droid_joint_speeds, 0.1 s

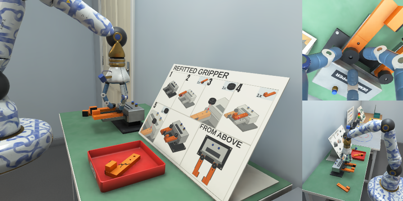R joints 17 16 3 108 -1 56 -109, 464 -106 955, 0 -1 -100, -10 99 -1, 36, tips 0 -26 146, 22 13 146, -22 13 146. Torso joints 482. Base. Camera 212 -821 1165, 47 85 -24, 88 -48 2

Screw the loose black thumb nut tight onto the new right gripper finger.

[0.32, -0.01, 0.34, 0.01, -0.11, 0.01, -2.16, 0.74, 0.000, 0.000, 0.000, 0.000, 0.000, 0.000, 0.000, 0.000, 0.000, 0.000, 0.000, 0.000, 0.00]
